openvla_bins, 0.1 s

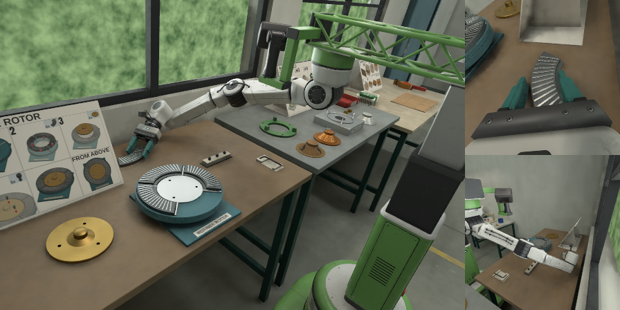R -387 -9 1301, -35 82 -46, -94 -27 23, 62. Base. Camera 700, 13 -86 -49

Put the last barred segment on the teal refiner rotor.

128 128 128 128 128 128 102 128 128 128
